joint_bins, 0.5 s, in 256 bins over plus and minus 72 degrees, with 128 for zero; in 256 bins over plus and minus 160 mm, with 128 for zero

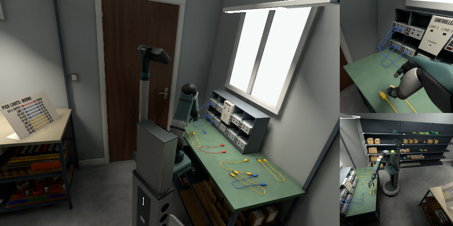R joints -26 26 113 -3 44, 581 295 153, 4 48 -88, 99 -13 -2, 21, tips 15 22 124, 15 72 125, 6 43 74. Torso joints 637. Base. Camera -661 -653 918, 64 65 -41, 74 -67 10

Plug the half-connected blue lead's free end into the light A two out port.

143 152 96 136 128 55 128 128 128 128 128 128 128 128 128 128 128 128 128
